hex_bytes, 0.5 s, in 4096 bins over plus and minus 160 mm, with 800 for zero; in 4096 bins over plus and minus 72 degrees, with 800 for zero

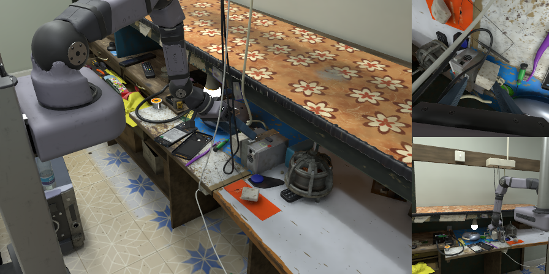R 123 700 1115, 72 68 12, -52 42 74, 77. Camera 787, 0 54 84, 100 0 0

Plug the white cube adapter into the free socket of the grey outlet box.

89480277F8008008006B4
